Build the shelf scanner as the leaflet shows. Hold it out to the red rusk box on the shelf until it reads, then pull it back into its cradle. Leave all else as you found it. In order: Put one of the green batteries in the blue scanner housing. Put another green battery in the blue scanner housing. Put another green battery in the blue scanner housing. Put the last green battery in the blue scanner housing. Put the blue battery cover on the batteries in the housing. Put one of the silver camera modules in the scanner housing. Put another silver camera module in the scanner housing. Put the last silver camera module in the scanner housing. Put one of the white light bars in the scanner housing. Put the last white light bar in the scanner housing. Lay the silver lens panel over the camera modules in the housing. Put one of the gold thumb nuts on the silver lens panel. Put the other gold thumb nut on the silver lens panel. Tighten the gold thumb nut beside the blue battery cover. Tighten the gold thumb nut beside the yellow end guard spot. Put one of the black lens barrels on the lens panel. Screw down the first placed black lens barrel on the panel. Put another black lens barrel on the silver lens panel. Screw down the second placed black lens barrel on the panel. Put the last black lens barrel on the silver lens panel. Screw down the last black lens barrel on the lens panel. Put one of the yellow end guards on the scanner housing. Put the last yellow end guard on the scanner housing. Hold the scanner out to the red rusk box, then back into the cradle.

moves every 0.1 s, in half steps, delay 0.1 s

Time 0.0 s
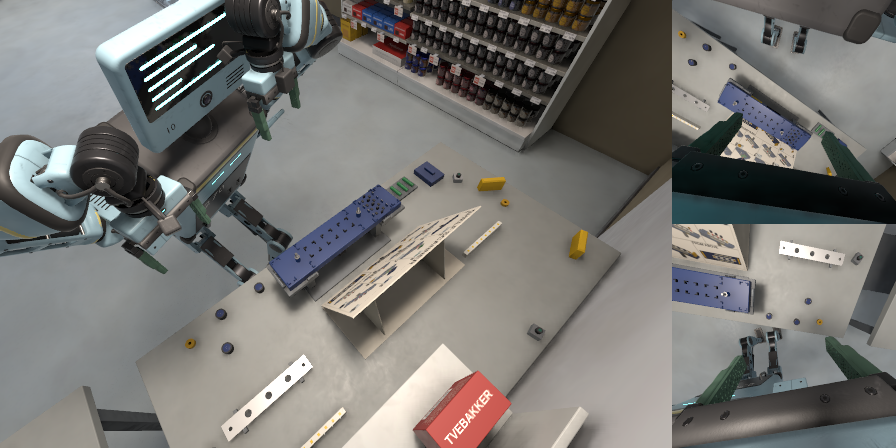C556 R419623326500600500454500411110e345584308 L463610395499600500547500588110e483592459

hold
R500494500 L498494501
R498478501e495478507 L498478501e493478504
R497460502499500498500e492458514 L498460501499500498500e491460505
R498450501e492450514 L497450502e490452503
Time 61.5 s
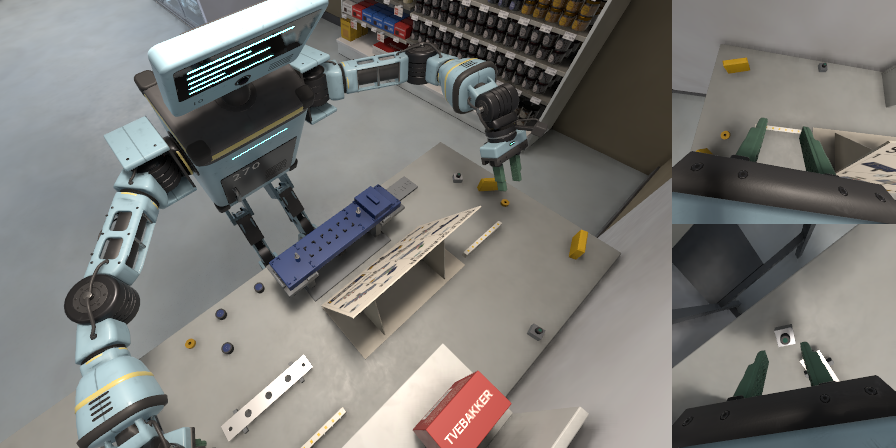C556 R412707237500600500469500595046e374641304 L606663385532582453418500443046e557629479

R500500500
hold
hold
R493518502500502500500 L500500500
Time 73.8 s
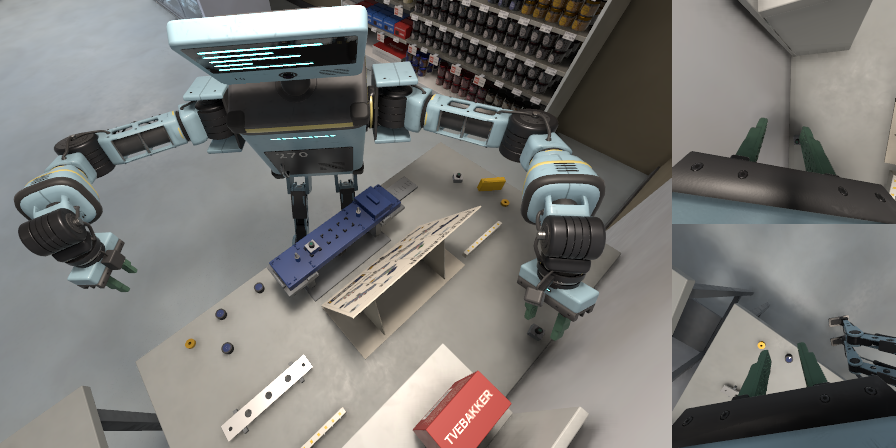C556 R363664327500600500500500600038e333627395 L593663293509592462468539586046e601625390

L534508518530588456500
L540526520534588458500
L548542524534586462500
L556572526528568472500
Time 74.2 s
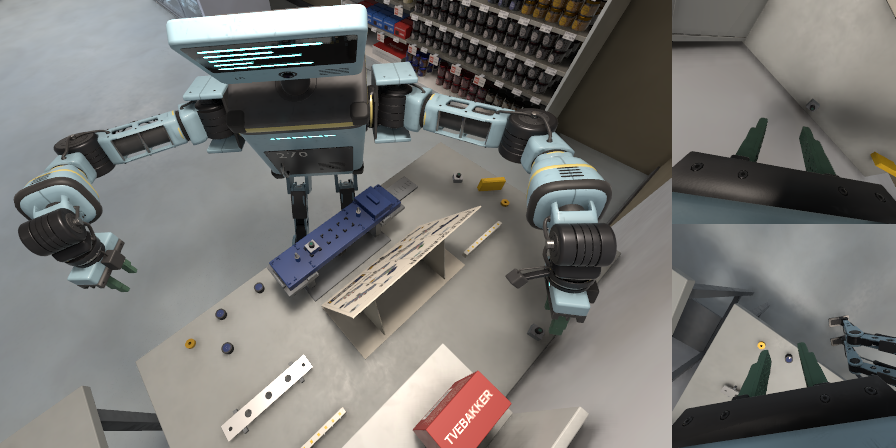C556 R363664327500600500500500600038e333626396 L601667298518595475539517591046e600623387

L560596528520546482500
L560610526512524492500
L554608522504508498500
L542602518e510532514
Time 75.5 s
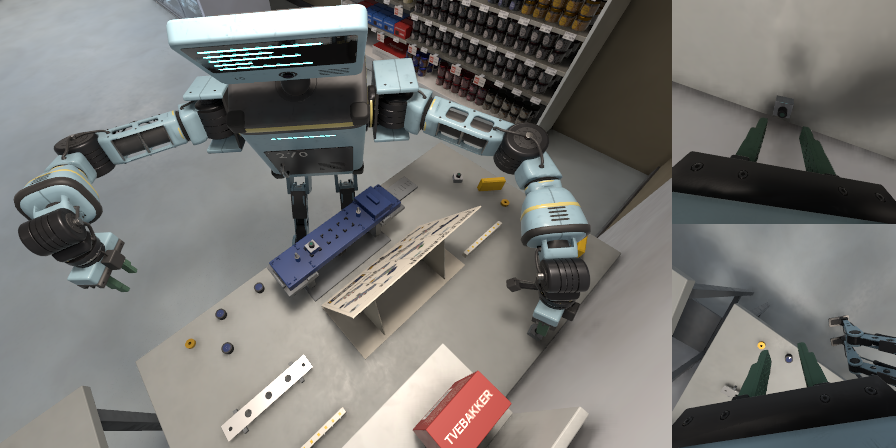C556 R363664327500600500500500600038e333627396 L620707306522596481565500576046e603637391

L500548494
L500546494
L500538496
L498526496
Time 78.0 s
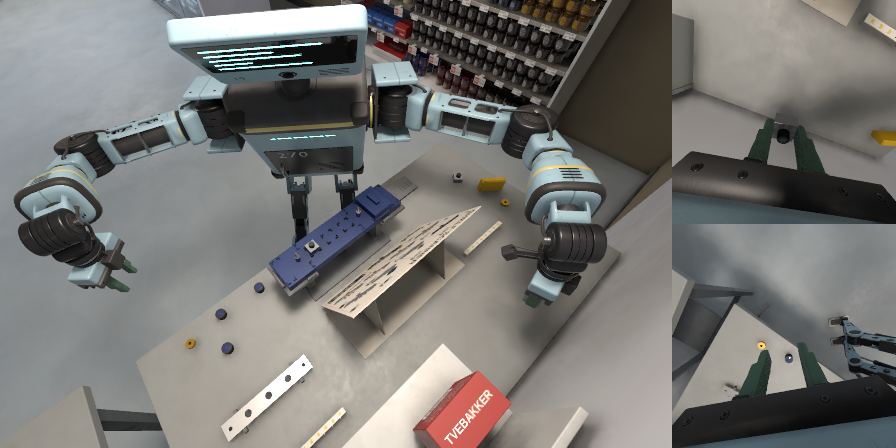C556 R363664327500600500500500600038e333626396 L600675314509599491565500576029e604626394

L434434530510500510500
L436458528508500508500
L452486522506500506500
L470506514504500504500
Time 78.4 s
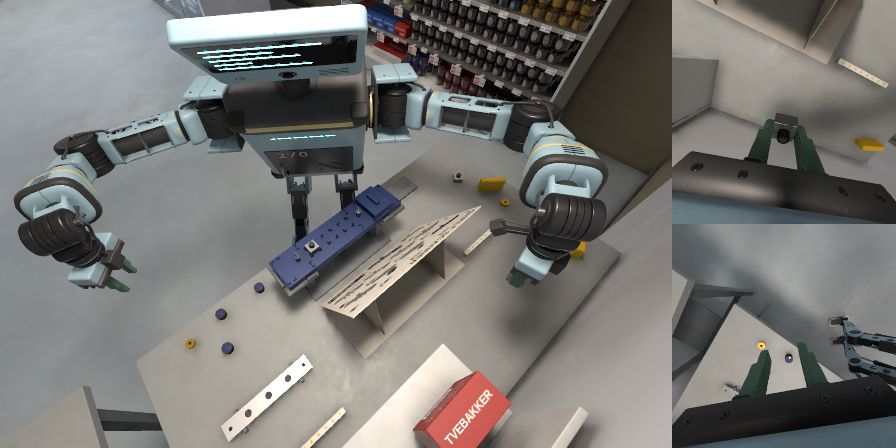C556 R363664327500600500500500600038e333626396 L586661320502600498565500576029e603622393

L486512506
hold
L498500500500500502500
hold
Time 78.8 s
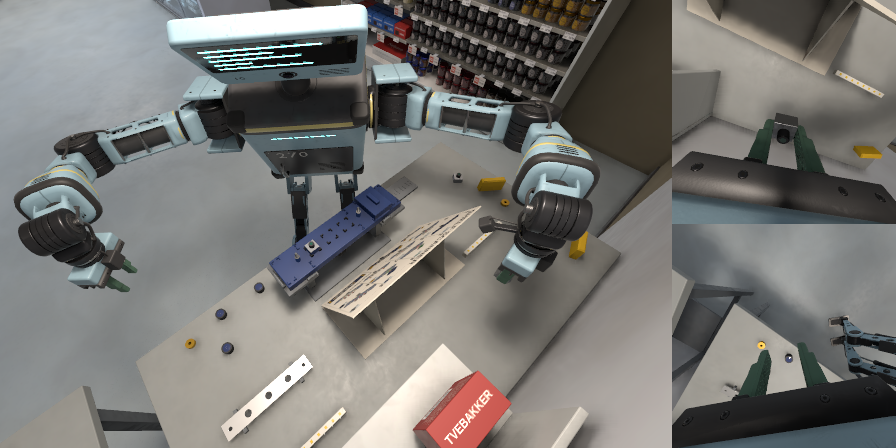C556 R363664327500600500500500600038e333626396 L582662321501600500565500576029e603622393

hold
B500500501
B499498507
B498495517
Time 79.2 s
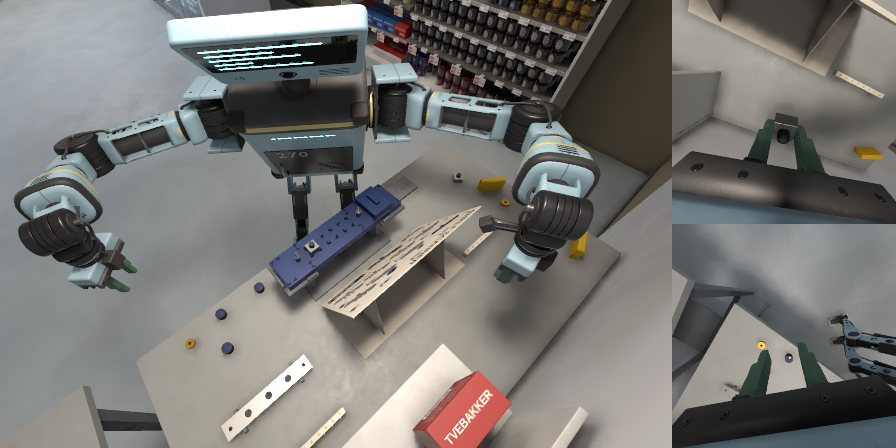C556 R364664326500600500500500600038e333626395 L582662322500600500565500576029e604622394

L500498500 B497491530
B496488542
B495485553
B494482561
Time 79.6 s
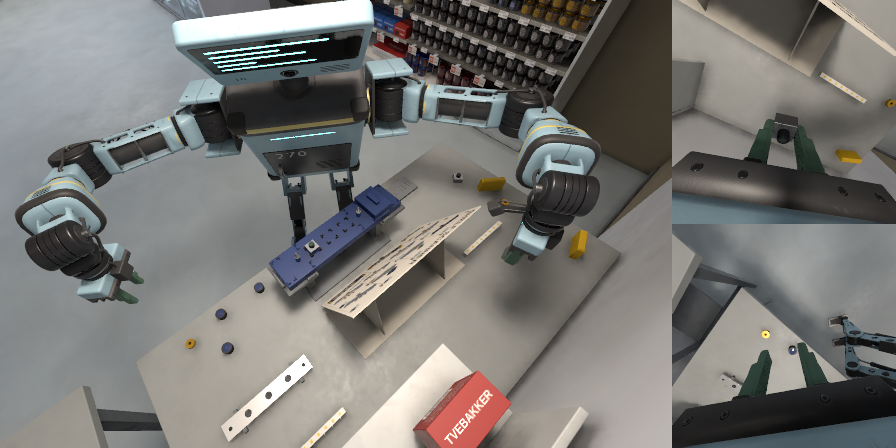C556 R373664318500600500490500599038e335626385 L591662335500600500556500583029e604622406

B493480568
B493478573
B493477576
B493477577
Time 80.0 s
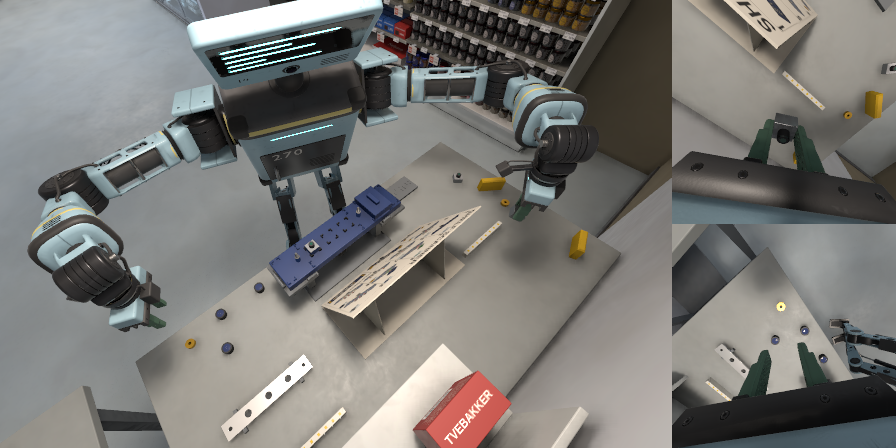C556 R394664303500600500469500595038e342626362 L604662366500600500538500593029e602622437

B494479575
B494480571
B494481565
B494483557
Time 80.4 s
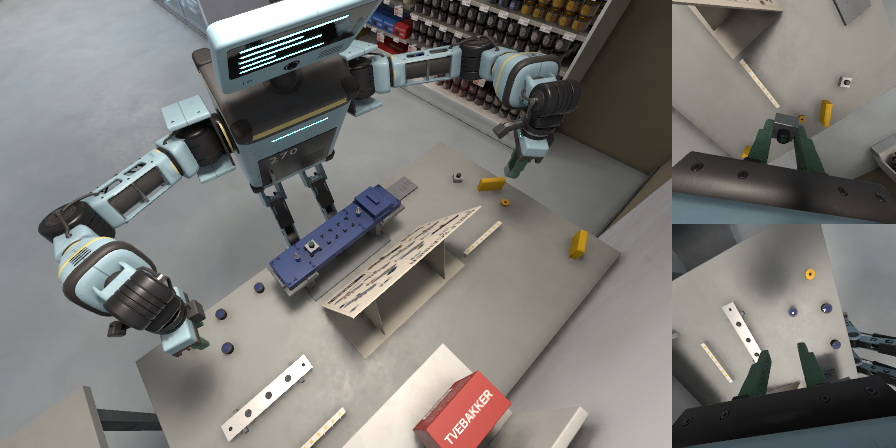C556 R419664292500600500449500586038e356626338 L610662400500600500516500599029e593622470

B495486548
B497489538
B498493526
B499497513
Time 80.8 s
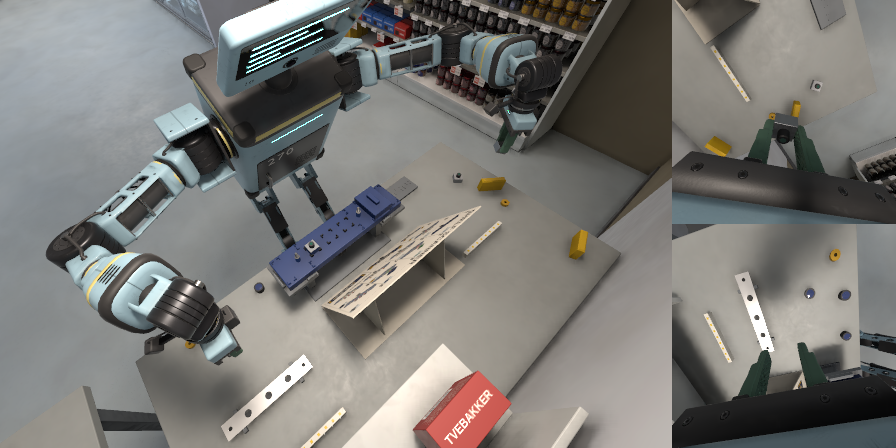C556 R435664289500600500438500578038e368626324 L610661421500600500503500600029e582622490

hold
hold
hold
hold
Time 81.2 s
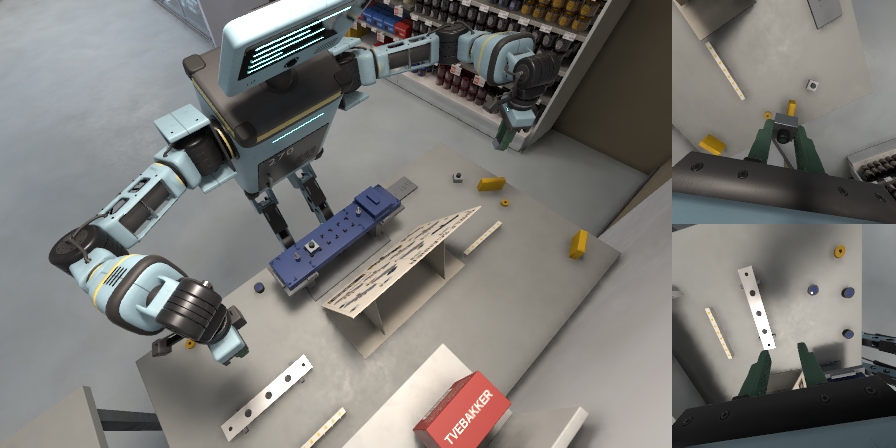C556 R437664288500600500437500577038e370626323 L610662423500600500502500600029e580622492

hold
L481500492502486501500
L458500481503468503500
L429500467506448502500
Re501500498 L405500458507432504500e499470473
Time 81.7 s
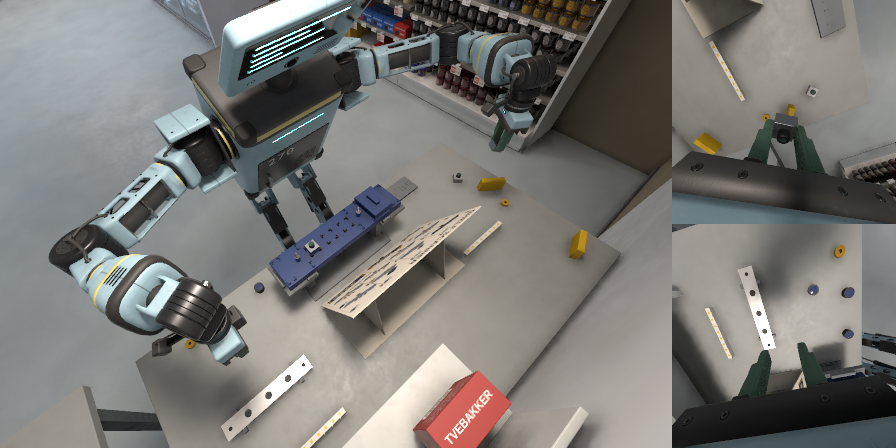C556 R437664288500600500437500577038e370626323 L607662422499600501494499600029e581622491

L393500453510424503500e494450466
L392498452510420503500e493452455
L392500452512420502500e494466448
L392498452511420499500
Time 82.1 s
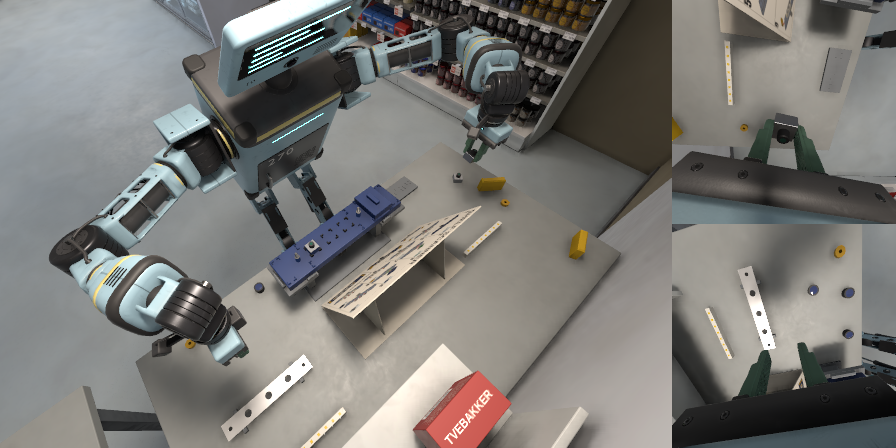C556 R437664288500600500437500577038e370627322 L584662411495600507440491580029e580614484

L389500449511418499500
L387500448514416499500
L386500450515416497500e478470420
L386500450517418496500e470462418
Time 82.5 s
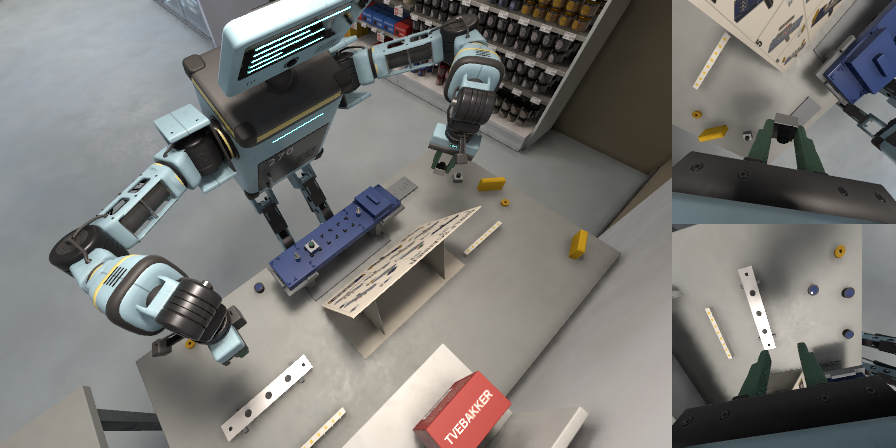C556 R437664288500600500437500577038e370627322 L563662402490599512408486537029e578609469

L386502450518422494500e464466415
L386504447516426493500e458472413
L386510447514434493500e451476412
L387514448514444493500
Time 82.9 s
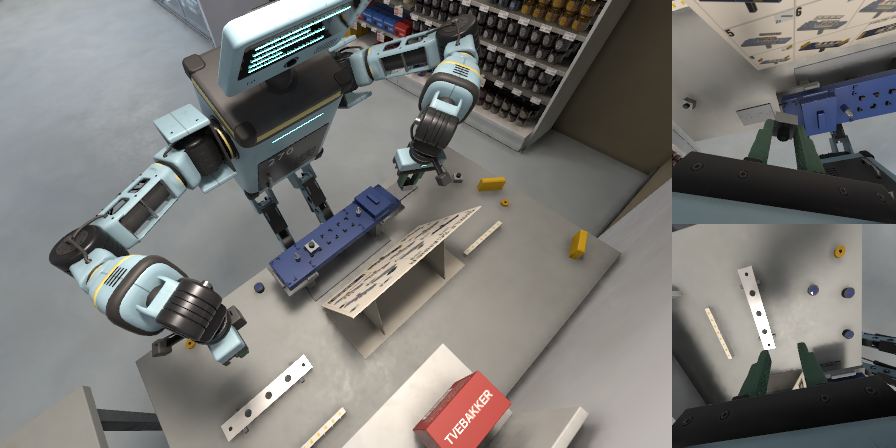C556 R437664288500600500437500577038e370627323 L538662391485597519403490477029e570602450

L389520449512456495500
L389526449508466496500
L392532449504478498500
L393538447
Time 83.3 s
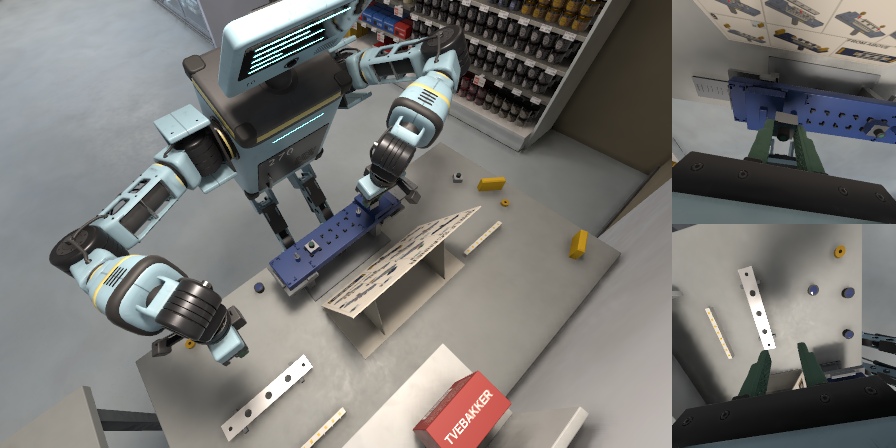C556 R437664288500600500437500577038e370627322 L510666378482596523420499440029e557600431

L402538452e433518431
L412536458e434514442
L435532469e448516457
L460530480e472522474
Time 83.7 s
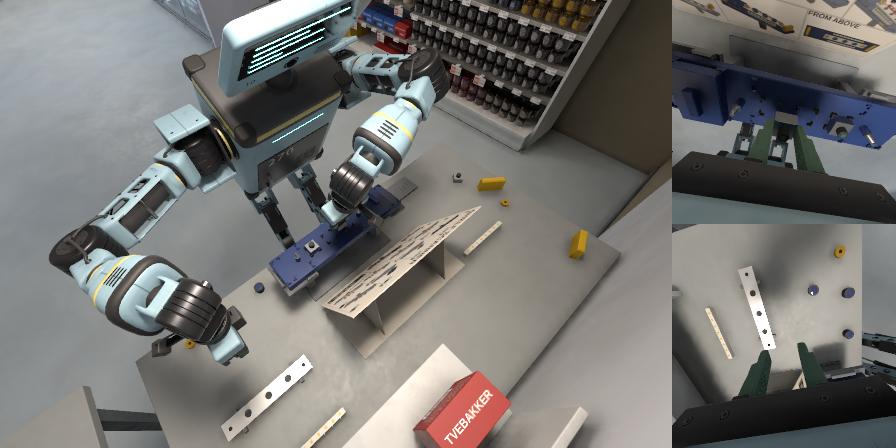C556 R437664288500600500437500577038e370627323 L488674367482596523423500436029e542603416

L482518490e487514487
L494506498
hold
hold
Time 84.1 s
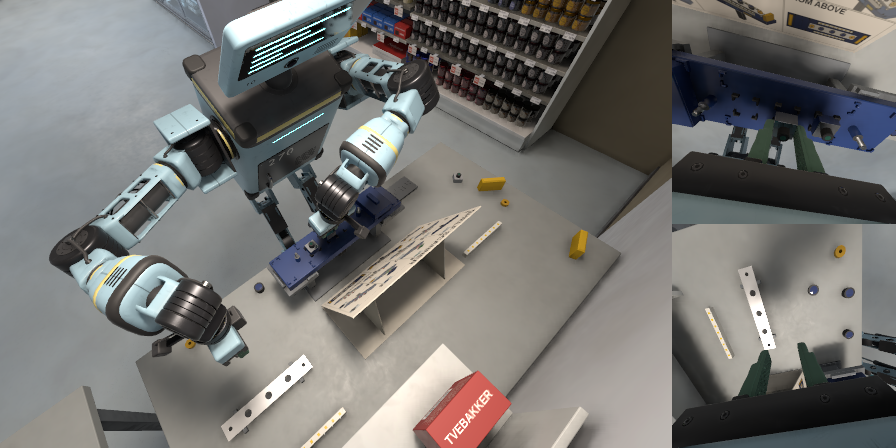C556 R437664288500600500437500577038e370627322 L483678365481596522423500436029e538606412

L501502498500498500500
L501506498
L501512498
L500514500
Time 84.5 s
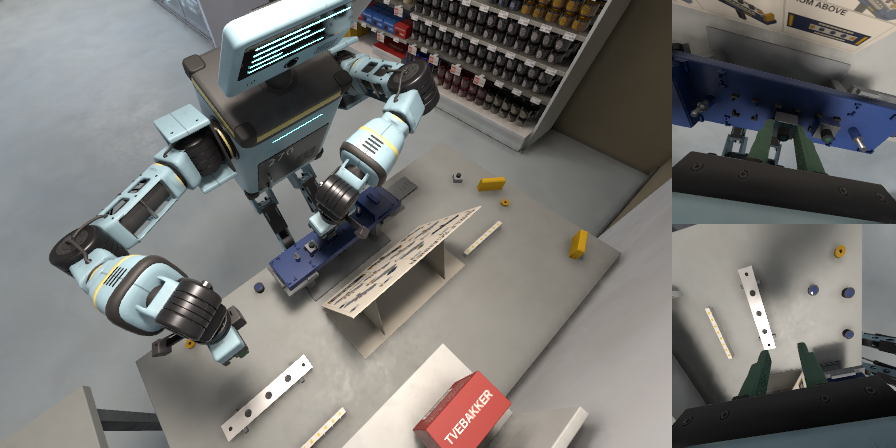C556 R437664288500600500437500577038e370627322 L483679365481596522423500436029e538606412

L500514500
L500512500
L500510500
L500512500
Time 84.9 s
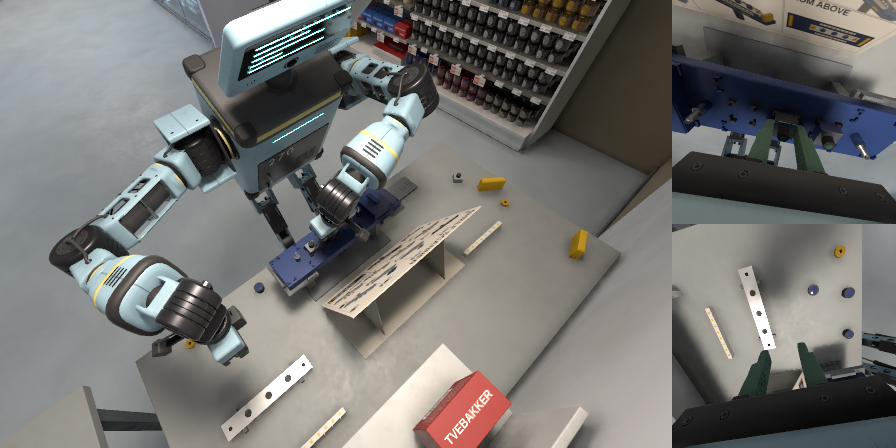C556 R437664288500600500437500577038e370627322 L483681364481596522423500436029e538608411

hold
hold
L499512502498498499517
hold
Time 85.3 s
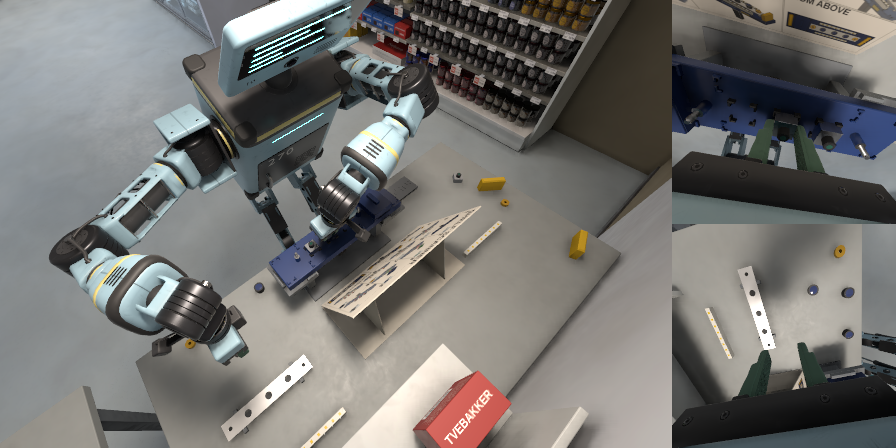C556 R437664288500600500437500577038e370627323 L483682364481596522423500436031e538608411

hold
L501498498
L501482498
L501456498
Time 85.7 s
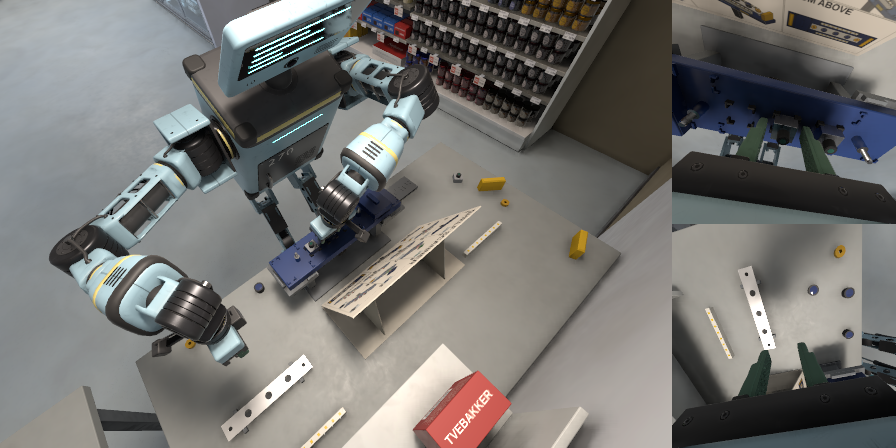C556 R437664288500600500437500577038e370627322 L483683365481596522424500435046e538608411

L520442514500504500500
L555444540497510500500
L586462559493516499500
L600484567491518498500
